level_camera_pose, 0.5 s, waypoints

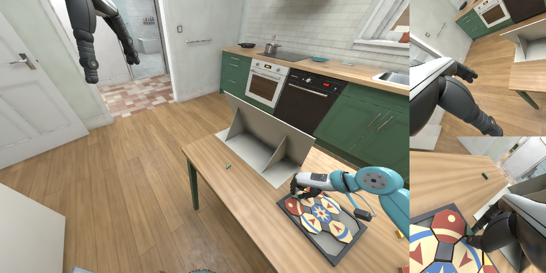R 348 505 241, 0 100 0, -75 0 66, 0, tips 15 35 124, 16 56 126, 7 44 67. L -170 72 284, 0 100 0, -19 0 -98, 96, tips 15 12 123, 21 -106 124, 4 -106 125. Base. Camera 541, 0 67 75, 100 0 0
R587626310500600500425500566000t500500500i500500500m500500500 L458518321500600500481500402096t500500500i500500500m500500500 B500500500

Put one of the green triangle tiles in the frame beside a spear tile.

R587626310500600500425500566013t500490500i499511500m500500502
